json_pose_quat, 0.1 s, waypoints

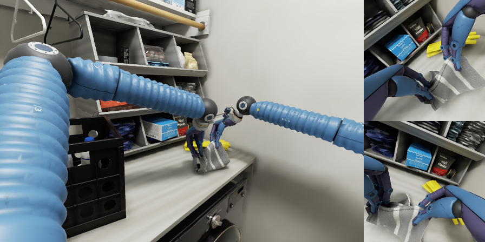R 866 14 111, -26 27 -93, 86 49 -10, 5, tips 15 24 145, 24 44 143, 4 45 143, -11 42 137. L 785 89 99, 3 -23 -97, -83 -55 10, 0, tips 12 -34 144, 23 -44 142, 2 -45 143, -11 -41 137. Camera 26 175 432, 97 1 -24, 2 -100 5
{"right": {"position": [0.866, 0.014, 0.111], "rotation": [0.184, -0.500, -0.845, -0.050], "gripper": 0.005, "thumb": [0.015, 0.024, 0.145], "index": [0.024, 0.044, 0.143], "middle": [0.004, 0.045, 0.143], "ring": [-0.011, 0.042, 0.137]}, "left": {"position": [0.785, 0.089, 0.099], "rotation": [0.093, 0.878, -0.465, 0.067], "gripper": 0.000, "thumb": [0.012, -0.034, 0.144], "index": [0.023, -0.044, 0.142], "middle": [0.002, -0.045, 0.143], "ring": [-0.011, -0.041, 0.137]}}

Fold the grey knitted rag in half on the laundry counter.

{"right": {"position": [0.866, 0.013, 0.111], "rotation": [0.184, -0.500, -0.845, -0.049], "gripper": 0.000, "thumb": [0.018, 0.068, 0.137], "index": [0.017, 0.023, 0.130], "middle": [0.005, 0.032, 0.136], "ring": [-0.010, 0.038, 0.134]}, "left": {"position": [0.784, 0.088, 0.100], "thumb": [0.016, -0.045, 0.143], "index": [0.021, -0.045, 0.139], "middle": [0.005, -0.049, 0.141], "ring": [-0.011, -0.054, 0.138]}}
